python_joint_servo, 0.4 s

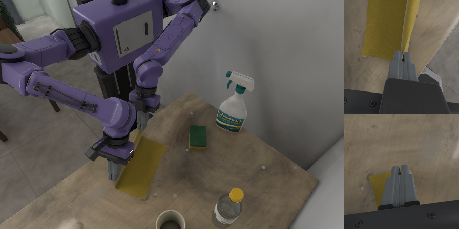R joints 136 57 39 100 57 96 70, 542 -422 112, 18 -38 -91, -90 -43 0, 2. L joints 115 -14 71 72 -48 -61 32, 455 -244 110, 18 -37 -91, -90 -43 0, 2. Torso joints 750. Camera 867 -504 755, -45 45 -77, 70 72 1
right.servo_j([2.374, 0.996, 0.682, 1.738, 1.002, 1.680, 1.215])
right.gripper.move(0.002)
left.servo_j([2.015, -0.240, 1.239, 1.254, -0.841, -1.065, 0.563])
left.gripper.move(0.002)
torso.move(0.750)

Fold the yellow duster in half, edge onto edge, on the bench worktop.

right.servo_j([2.119, 0.830, 0.774, 1.535, 1.067, 1.531, 1.308])
right.gripper.move(0.000)
left.servo_j([1.867, -0.215, 1.182, 1.158, -0.908, -1.017, 0.430])
left.gripper.move(0.000)
